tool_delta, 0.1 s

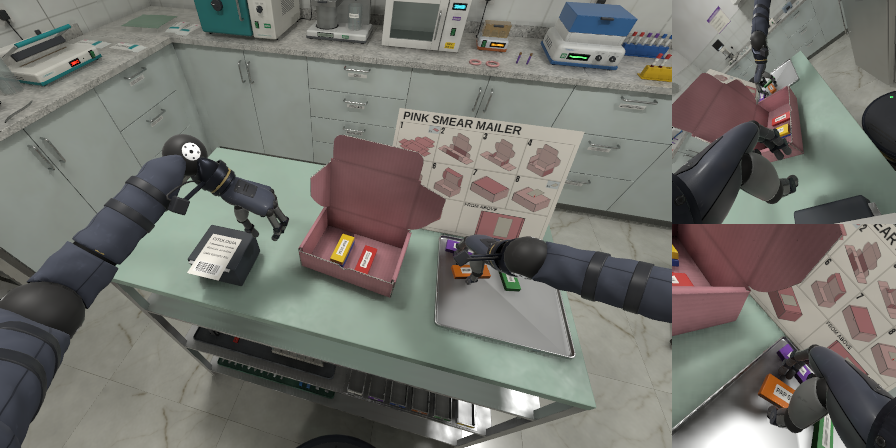R 315 625 402, 0 100 0, -1 0 100, 48, tips 15 15 124, 24 78 125, 7 78 125, -10 40 66, -21 39 59. L -157 516 424, 5 100 -1, -100 5 7, 30, tips 15 -24 124, 24 -69 125, 6 -69 125, -10 -40 66, -21 -39 59. Base. Head 0 49. Camera 1515, 0 75 66, 100 0 0

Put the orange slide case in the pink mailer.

R500499500500500500491t500504500i500498500m500498500r500500500l500500500 L500500500500500500501t500500500r500500500l500500499 B500500500 E500499
